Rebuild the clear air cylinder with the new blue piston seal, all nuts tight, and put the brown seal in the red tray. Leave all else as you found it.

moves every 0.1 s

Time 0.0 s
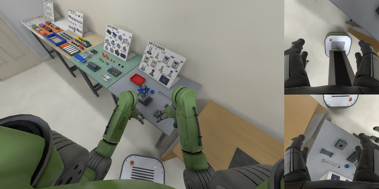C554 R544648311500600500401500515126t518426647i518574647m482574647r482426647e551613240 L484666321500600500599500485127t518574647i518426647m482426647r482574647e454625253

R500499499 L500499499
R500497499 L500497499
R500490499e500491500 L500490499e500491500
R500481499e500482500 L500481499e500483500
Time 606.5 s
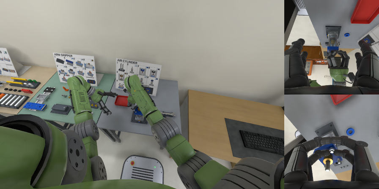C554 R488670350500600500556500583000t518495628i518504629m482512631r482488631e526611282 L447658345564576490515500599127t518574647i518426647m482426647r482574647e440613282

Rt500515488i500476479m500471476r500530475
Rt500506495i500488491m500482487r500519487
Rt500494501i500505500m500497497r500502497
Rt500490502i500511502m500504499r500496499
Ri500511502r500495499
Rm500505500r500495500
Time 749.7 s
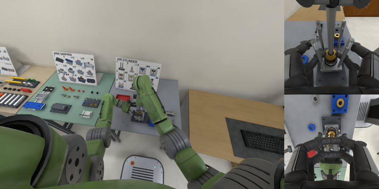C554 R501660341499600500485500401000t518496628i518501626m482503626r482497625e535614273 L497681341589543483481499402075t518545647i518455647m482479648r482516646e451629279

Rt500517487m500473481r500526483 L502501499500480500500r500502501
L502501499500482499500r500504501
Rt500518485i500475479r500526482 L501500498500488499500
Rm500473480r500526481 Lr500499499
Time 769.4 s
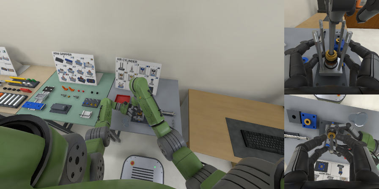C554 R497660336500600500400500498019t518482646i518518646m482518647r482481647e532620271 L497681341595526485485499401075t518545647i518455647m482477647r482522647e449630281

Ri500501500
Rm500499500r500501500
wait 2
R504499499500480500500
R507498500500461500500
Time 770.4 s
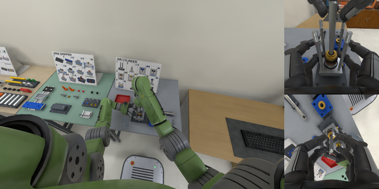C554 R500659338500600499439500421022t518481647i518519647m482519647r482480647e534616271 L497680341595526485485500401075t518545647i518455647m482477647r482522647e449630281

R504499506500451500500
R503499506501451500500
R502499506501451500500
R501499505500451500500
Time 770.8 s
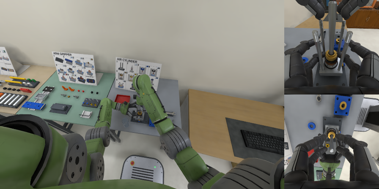C554 R501659340500600500504500400022t518481647i518519647m482519647r482480647e534612272 L497681341595526485485499401075t518545647i518455647m482477647r482522647e449630281

R499499505500451500500
R498499506501451501500
R497499505501451501500
R497499504500451500500
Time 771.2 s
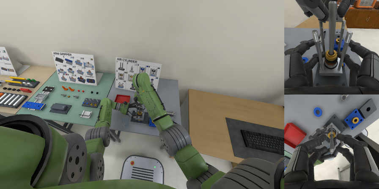C554 R500659343500600500568500427022t518481647i518519647m482519647r482480647e533608274 L497680341595526485485500401075t518545647i518455647m482477647r482522647e449630281

R495499503500451500500
R495499503501454500500
R497499501501470500500e498490502 Le500501501
hold
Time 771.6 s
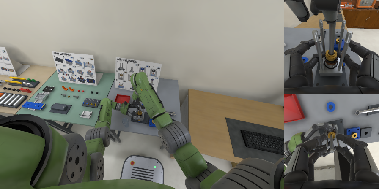C554 R498659344501600500596499471022t518481647i518519647m482519647r482480647e532605275 L497681341595526485485500401075t518545647i518455647m482477647r482522647e449630281

hold
R501499499500500501500
R501499499
hold
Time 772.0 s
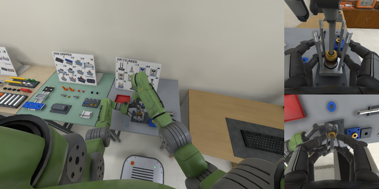C554 R498660344500600500596500472022t518481647i518519647m482519647r482480647e532604275 L497681341595526485485500401075t518545647i518455647m482477647r482522647e449630281

Rt500503500i500497500m500497500r500503500
Rt500505500i500495500m500495500r500505500
Rt500505500i500495500m500495500r500505500
Rt500505500i500495500m500495500r500505500
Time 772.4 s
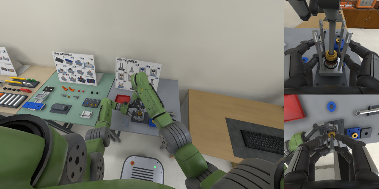C554 R498660344500600500596500471013t518486647i518515647m482515647r482485647e532604275 L497681341595526485485500401075t518545647i518455647m482477647r482522647e449630281

Rt500504500i500495500m500495500r500505500
Rt500504499i500493498m500494498r500506498
Rt500513494i500481491m500481491r500519491
Rt500520489i500471483m500470483r500530483
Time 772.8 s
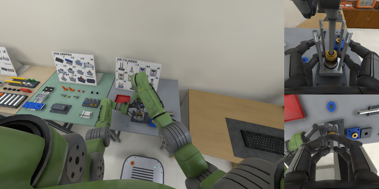C554 R498660344500600500596500471000t518492645i518506644m482512646r482488646e532604275 L497681341595526485485500401075t518545647i518455647m482477647r482522647e449630281

Ri500477487m500472485r500528485
Rt500513492i500481489m500475486r500525486
Rt500512493i500483490m500476487r500524487
Rt500512494i500484491m500477488r500523488
R501499499500503500500t500513494i500482490m500475487r500525487
R503499497500520500500t500513493i500481489m500474486r500526486
R506498496500538500500r500525486
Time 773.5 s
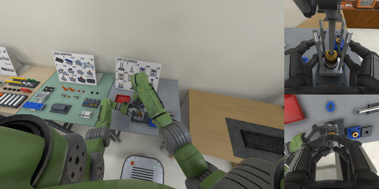C554 R498660344500600500592500461000t518494644i518504643m482511646r482489646e533605275 L497681341595526485485500401075t518545647i518455647m482477647r482522647e449630281

R507498494500548500500t501512493i500483490m500476487r500524487
R507499493500550500500t501511494i500484491m500477488r500523488
R506499492500550500500i500485492m500478489r500522489
R504499492500550500500
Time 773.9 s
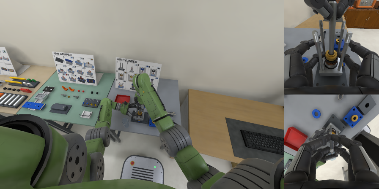C554 R501660342500600500546500411000t519494644i518504643m482511646r482489646e534609273 L497681341595526485485500401075t518545647i518455647m482477647r482522647e449630281

R502499492500550500500t500511494
R501499491499550500500
R500499491499550500500
R499499492500550500500
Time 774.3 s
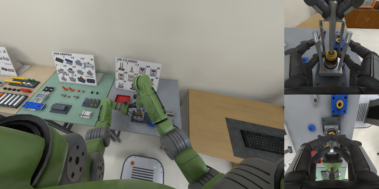C554 R501660339500600500476500403000t519494644i518504643m482511646r482489646e534614271 L497681341595526485485500401075t518545647i518455647m482477647r482522647e449630281

R498499492500550500500
R496499493500549500500
R495499494500550500500
R494499495500550500500
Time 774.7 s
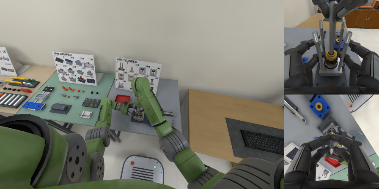C554 R500660337500600500424500435000t519494644i518504643m482511646r482489646e534618270 L497681341595526485485500401075t518545647i518455647m482477647r482522647e449630281

R494498496500550501500
R494499497500546501500
R496499498500530500500
R499499498500512500500
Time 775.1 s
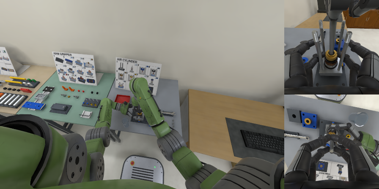C554 R497660336500600500400500499000t519494644i518504643m482511646r482489646e532621271 L497681341595526485485499401075t518545647i518455647m482477647r482522647e449630281

L501498499
hold
R501498499
hold
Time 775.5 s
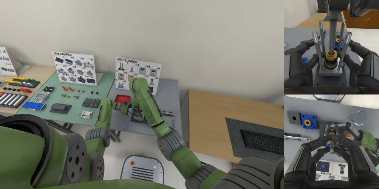C554 R497660336500600500400500501000t519494644i518504643m482511646r482489646e532621271 L497681341595526485485500401075t518545647i518455647m482477647r482522647e449630281

R501499499500499500500t500509495i500487493m500480490r500520490
R501499499500497500500t500500499i500498499m500491496r500509496
R503499499500486500500t500491502i500511503m500504500r500496500
R506499499500469500500t500488502i500515503m500509501r500492501
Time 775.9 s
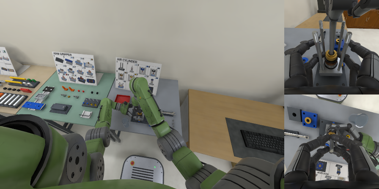C554 R497659336500600500400500493000t519491645i518506644m482512646r482488646e533620271 L497681341595526485485500401075t518545647i518455647m482478647r482522647e449630281

R508499500500456500500m500509501r500491501
R508500501500451500500
R507500503500451500500m500502500r500497500
R506500504500451500500
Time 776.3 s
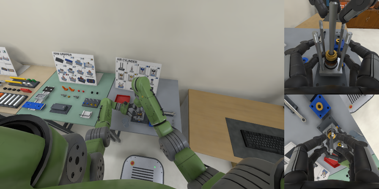C554 R500660337500600499425500433022t519481646i518519646m482520647r482480647e534617271 L497681341595526485485500401075t518545647i518455647m482478647r482522647e449630281

R505499505500451500500r500501500
R504499506501451500500
R502499506501451500500
R502499506500451500500
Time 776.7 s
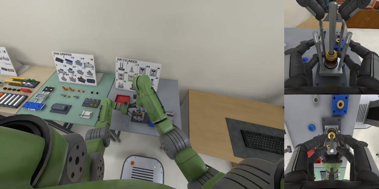C554 R501660340500600500495500400022t519481646i518519646m482520646r482481647e534614272 L497681341595526485485500401075t518545647i518455647m482478647r482522647e449630281

R501499506500451500500
R499499506500451501500
R497499505501450501500
R496498505501450500500
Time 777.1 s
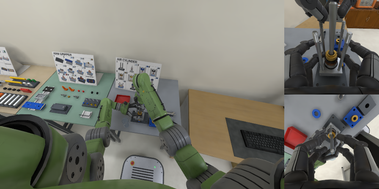C554 R500660343500600500562500421022t519481646i518519646m482520646r482481647e534610274 L497681340595526485485499401075t518545647i518455647m482478647r482522647e449630281

R495499504501451500500
R494499502500451500500
R496499501500462500500
R498499500501480501500
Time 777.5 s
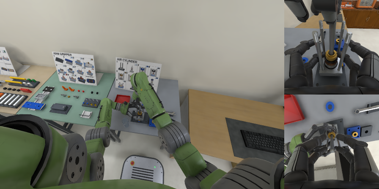C554 R498660344501600500594499467022t519481646i518519646m482520646r482481647e532606276 L497681340595526485485500401075t518545647i518455647m482478647r482522647e449630281

hold
R501499498500500500500
hold
R501499499
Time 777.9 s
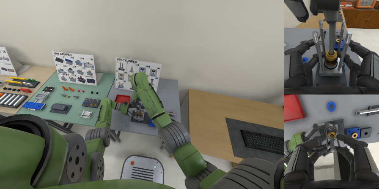C554 R498659344500600500596500471022t519481646i518519646m482520646r482481647e532606276 L497681341595526485485500401075t518545647i518455647m482478647r482522647e449630281

hold
Rt500504500i500496500m500495500r500505500
hold
Rt500504500i500496500r500505500
Rt500504500i500496500m500495500r500505500
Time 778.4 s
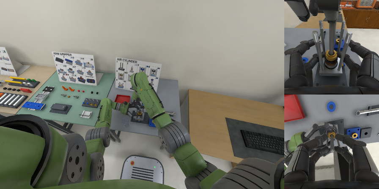C554 R498659345500600500596500471015t519485646i518516646m482515646r482485647e532606276 L497681340595526485485500401075t518545647i518455647m482478647r482522647e449630281

Rt500504500i500496500m500495500r500505500
Rt500504500i500496500
Rt500506497i500490496m500490495r500511495
Rt500514492i500478488m500476487r500524486
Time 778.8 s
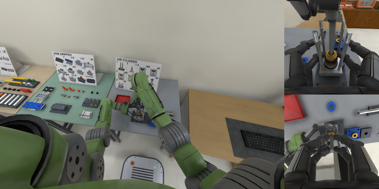C554 R498659345500600500596500471007t519489646i518512646m482513647r482488647e532606276 L497681340595526485485499401075t518545647i518455647m482478647r482522647e449630281

Rt500520488i500470481m500467479r500534478
Ri500476484
Rt500520488i500472481m500463475r500537475
Rt500521487i500471480m500462474r500538474
R502499498500511500500r500538473
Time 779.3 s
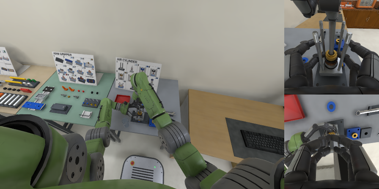C554 R498660344500600500596500471000t519494643i518504642m482511645r482490645e532606276 L497680341595526485485500401075t518545647i518455647m482478647r482522647e449630281

R505499496500530500500
R507499495500544500500
R507499494500549500500
R506499493500550500500
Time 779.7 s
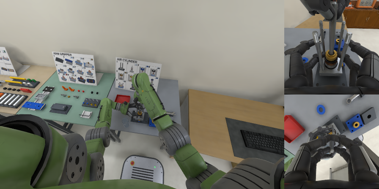C554 R500660343500600500567500426000t519494643i518504642m482511645r482490645e533609274 L497680340595526485485500401075t518545647i518455647m482478647r482522647e449630281

R505499492500550500500
R504498492500549500500
R502498491500549500500
R500499491500550500500
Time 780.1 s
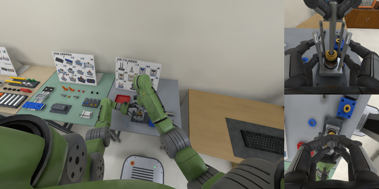C554 R501660340500600500503500400000t519494643i518504642m482511645r482490645e534614272 L497680341595526485485500401075t518545647i518455647m482478647r482522647e449630281

R499499491500550500500
R498499492500550500500
R497499493499550500500
R496498494499550501500
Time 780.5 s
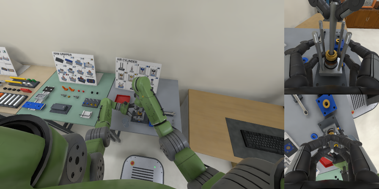C554 R501660338500600500443500418000t519494643i518504642m482511645r482490645e534618271 L497680341595526485485500401075t518545647i518455647m482478647r482522647e449630281

R495498494500550500500 L501499499
R494499495500550500500
R493498496500550500500
R495498498500539500500
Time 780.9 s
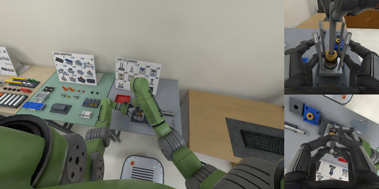C554 R498660336500600500401500484000t519494643i518504642m482511645r482490645e533621271 L497680341595526485485500401075t518545647i518455647m482478647r482522647e449630281

R498498499500520500500
hold
hold
Rt500520487r500537474
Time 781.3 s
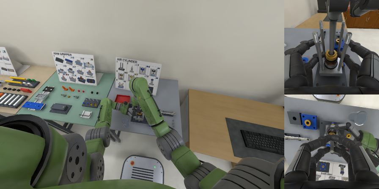C554 R497660336500600499400500501000t519494643i518504642m482511645r482490645e532622272 L497680341595526485485499401075t518545647i518455647m482478647r482522647e449630281

Rt500513492i500480488m500471483r500528483
Rt500498500i500499499m500491495r500508495
Rt500488503i500514504m500506501r500492501
Rt500487503i500516504m500509501r500490501
Rt500490503m500510502r500490502
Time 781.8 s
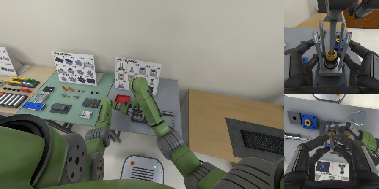C554 R497659336500600499400500501012t519485645i518513645m482515646r482485646e532622272 L497681340595526485485499401075t518545647i518455647m482478647r482522647e449630281

R501500498m500506501r500495501
Ri500502501m500502500r500499500
Rm500499500
hold
hold
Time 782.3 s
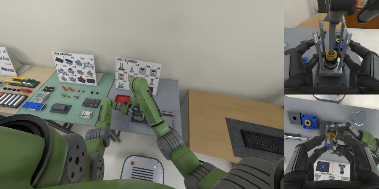C554 R497659336500600499400500501023t519480647i518519647m482520647r482480647e532622272 L497681341595526485485499401075t518545647i518455647m482478647r482522647e449630281

R504499499500480500500e503494498 Le500501501
R507499500500460500500
R508499500500451501500
R508500501500450501500
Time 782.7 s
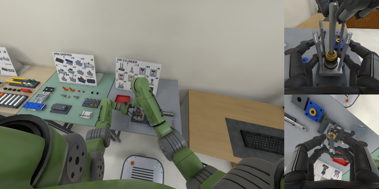C554 R499660336500600499413499450023t519480647i518519647m482519647r482480646e533620271 L497681341595526485485500401075t518545647i518455647m482478647r482522647e449631281

R507499503501450500500
R506499505501450500500
R505500505500451500500
R503500505500451500500
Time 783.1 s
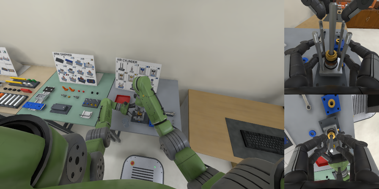C554 R501660339500600499467499405023t519480647i518519647m482519647r482480646e534616271 L497681341595526485485500401075t518545647i518455647m482478647r482522647e449631281

R502499506501450500500
R501499507501450500500
R500499506500450500500
R499499506500450500500
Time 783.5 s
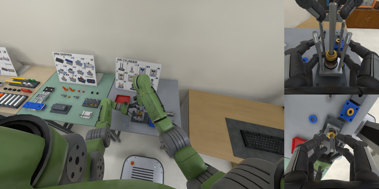C554 R501660342501600499538499407023t519480647i518519647m482519647r482480646e534612273 L497681341595526485485500401075t518545647i518455647m482478647r482522647e449631281

R497499506501450501500
R496499505501451501500
R495499503500451500500
R495499502500453500500
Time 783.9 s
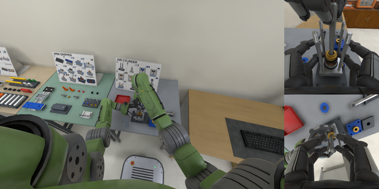C554 R499660344500600499589499454023t519480647i518519647m482519647r482480646e533609275 L497681340595526485485500401075t518545647i518455647m482478647r482522647e449631281

R497498501501470500500
hold
hold
R501500499500500501500
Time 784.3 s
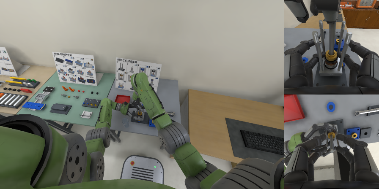C554 R498660344500600500596500471023t519480647i518519647m482519647r482480646e532607275 L497681340595526485485500401075t518545647i518455647m482478647r482522647e449631281

hold
R501499499500500500500
hold
hold
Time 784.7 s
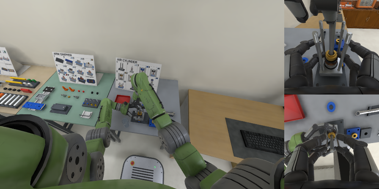C554 R498660345500600500596500471023t519480647i518519647m482519647r482480646e532607276 L497681340595526485485499401075t518545647i518455647m482478647r482522647e449631281

Rt500503500i500497500m500497500r500503500
Rt500505500i500495500m500495500r500505500
Rt500505500i500495500m500495500
Rt500505500i500495500m500495500r500505500
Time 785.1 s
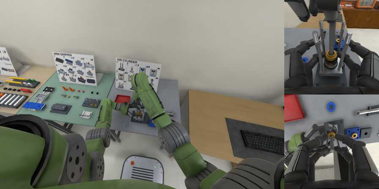C554 R498660345500600500596500471014t519485647i518515647m482515647r482484647e532607276 L497681340595526485485500401075t518545647i518455647m482478647r482522647e449631281

Rt500505500i500495500m500495500r500505500
Rt500501499i500498499m500498499r500501499
Rt500508496i500487495m500487495r500512495
Rt500516492i500477488m500476487r500524488
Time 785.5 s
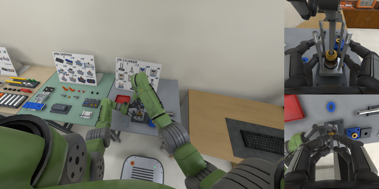C554 R498660345500600500596500471000t519492644i518507644m482511646r482488646e532607276 L497681341595526485485500401075t518545647i518455647m482478647r482522647e449631281

Rt500523487i500468480m500466479r500534480
Rt500522487i500470479m500463475r500537476
Rt500520488i500472481m500465477r500534478
Rt500518489i500474483m500467479r500532480
Rt500517491i500476485m500468481r500531482
Rt500516491i500477486m500469482r500529483
R501499498500503500500t500515492m500470483r500529484
R503499497500520500500i500478487m500471483r500528484
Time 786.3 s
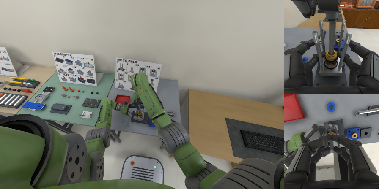C554 R498660344500600500595500470000t519494644i518504643m482511646r482489645e532607275 L497681340595526485485500401075t518545647i518455647m482478647r482522647e449631281

R506499495500538500500t500514492i500479488m500472484r500527485
R507499494500548500500i500480488
R507499493500550500500m500472485
R505499493500550500500t500514493m500473485r500526486
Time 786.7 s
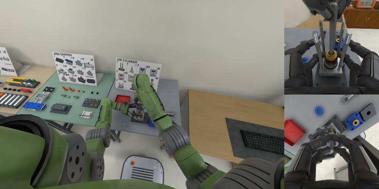C554 R500660343500600500568500426000t519494644i518504643m482511646r482489645e534611274 L497681340595526485485500401075t518545647i518455647m482478647r482522647e449631281

R504499492500550500500
R503498492500550500500t500513493i500480489
R502499491500550500500i500481489 L500499499
R500499491500550500500t500512493i500482489m500474486r500524487
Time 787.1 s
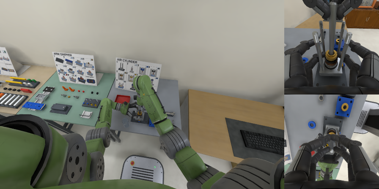C554 R502660340500600500494500400000t519494644i518504643m482511646r482489645e534616272 L497681341595526485485500401075t518545647i518455647m482478647r482522647e449631281

R498499491500550500500i500482490m500475487r500524488 L501499499
R497499492499550500500t499511494i500483490m500476487r500523488 L501498499
R496499493499550500500
R495499494500549500500t500512494i500482490m500475487r500524487
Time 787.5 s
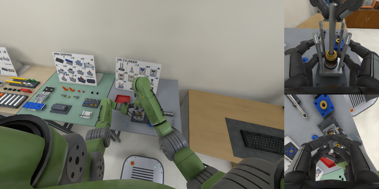C554 R501660337500600500436500423000t518494644i518504643m482511646r482489646e534619271 L497681341595526485485499401075t518545647i518455647m482478647r482522647e449631281

R494499494500549500500e498503499 Le500501501
R494499495500550501500e498500500
R495499497500547500500e498499501
R497499498500530500500i500483490r500524488e498500501
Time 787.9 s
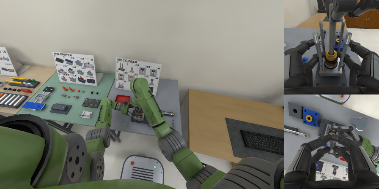C554 R498660336500600500400500491000t519494644i518504643m482511646r482489645e533620271 L497681341595526485485500401075t518545647i518455647m482478647r482522647e449632281

R499499499500512500500m500476488r500523488e499499501
Rt500511494i500483491e500500500
Ri500484491
Rm500477488r500522488
Rt500505497i500491495m500484492r500515493
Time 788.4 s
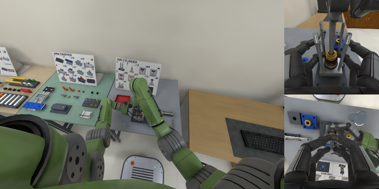C554 R497660336500600500400500501000t519494644i518504643m482511646r482489646e533620271 L497681341595526485485499401075t518545647i518455647m482478647r482522647e449632280

Rt500495500i500504500m500497498r500502498
Rt500488503i500514503m500507501r500493501
Rt500488503i500515504m500509501r500492501
Ri500511503m500509501r500492501
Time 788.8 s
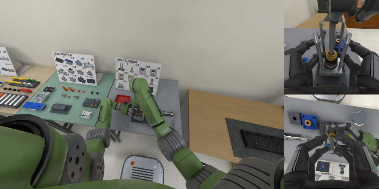C554 R497660336500600500400500501018t519482647i518516646m482517647r482483646e533620271 L497681341595526485485499401075t518545647i518455647m482478647r482522647e449632280

Ri500505501m500505500r500496500
Rm500501500r500499500
R501499498500497500500
R504499499500480500500
